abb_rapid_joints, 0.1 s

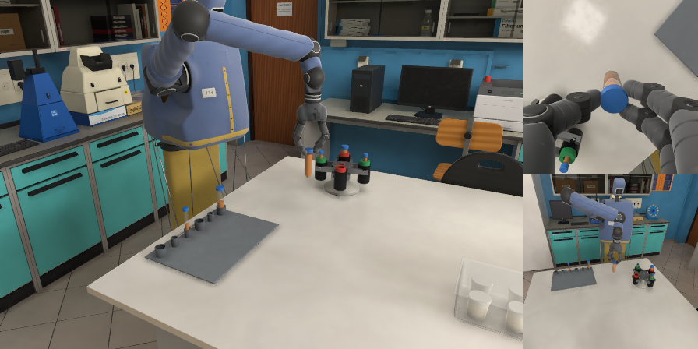R joints 118 17 -112 103 -73 23 -60, 726 13 1172, -1 -3 -100, -58 -81 3, 21, tips 0 -21 176, 15 23 178, -15 21 178. Torso joints 790. Base. Camera 1724 -1063 1666, -71 59 -38, 65 76 -2
MoveAbsJ [117.8,16.7,-111.9,102.7,-73.0,23.3,-60.3], vmax, fine, tool0;
g_MoveTo 21.0;
Set_thumb [0.0,-21.1,176.4];
Set_index [15.2,23.3,178.4];
Set_middle [-15.2,21.5,177.9];
Set_torso [789.9];
Set_base [0.0,0.0,0.0];

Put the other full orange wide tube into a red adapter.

MoveAbsJ [117.5,10.4,-110.0,98.1,-73.4,25.1,-58.1], vmax, fine, tool0;
g_MoveTo 6.2;
Set_thumb [0.0,2.8,165.8];
Set_index [15.2,1.5,170.5];
Set_middle [-15.2,2.2,170.9];
Set_torso [788.6];
